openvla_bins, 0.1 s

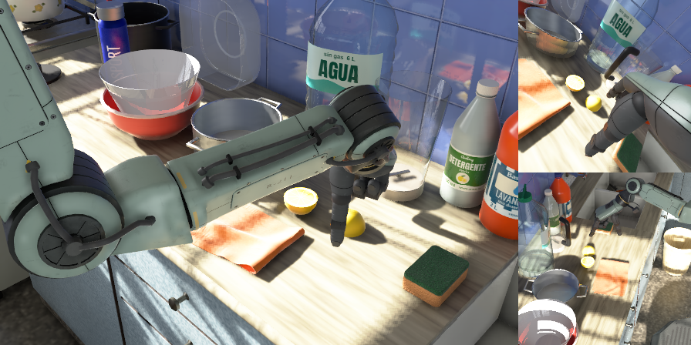R 140 56 897, -2 81 59, 36 -55 76, 79, tips 19 -11 148, 19 122 149, 8 53 90, -13 49 80. Camera 643, 0 -83 -55

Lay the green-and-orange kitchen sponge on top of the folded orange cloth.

143 132 123 127 140 136 175 128 128 128 128 128 128 128 128 128 128 128 128
